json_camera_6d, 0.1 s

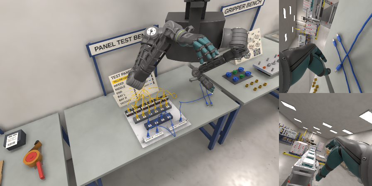R 275 -143 667, 52 86 -3, 6 -7 -100, 96, tips 15 -12 123, 21 106 124, 4 106 125, -13 107 122. L 636 -27 1477, 65 40 65, -33 -62 71, 15, tips 15 -26 124, 15 -68 125, 6 -43 74, -10 -41 66. Base. Camera 1109, -9 -73 -68
{"right": {"position": [0.275, -0.143, 0.667], "rotation": [0.854, -0.513, 0.086, 0.057, -0.074, -0.996], "gripper": 0.096, "thumb": [0.015, -0.012, 0.123], "index": [0.021, 0.106, 0.124], "middle": [0.004, 0.106, 0.125], "ring": [-0.013, 0.107, 0.122]}, "left": {"position": [0.636, -0.027, 1.477], "rotation": [-0.684, 0.678, 0.268, -0.334, -0.618, 0.712], "gripper": 0.015, "thumb": [0.015, -0.026, 0.124], "index": [0.015, -0.068, 0.125], "middle": [0.006, -0.043, 0.074], "ring": [-0.010, -0.041, 0.066]}, "base": [0.000, 0.000, 0.000]}

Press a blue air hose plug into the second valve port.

{"right": {"position": [0.275, -0.143, 0.667], "rotation": [0.854, -0.513, 0.087, 0.056, -0.074, -0.996], "gripper": 0.096, "thumb": [0.015, -0.012, 0.123], "index": [0.021, 0.106, 0.124], "middle": [0.004, 0.106, 0.125], "ring": [-0.013, 0.107, 0.122]}, "left": {"position": [0.651, -0.020, 1.500], "rotation": [-0.641, 0.703, 0.307, -0.343, -0.620, 0.706], "gripper": 0.014, "thumb": [0.016, -0.027, 0.124], "index": [0.015, -0.068, 0.125], "middle": [0.006, -0.044, 0.074], "ring": [-0.010, -0.041, 0.066]}, "base": [0.000, 0.000, 0.000]}
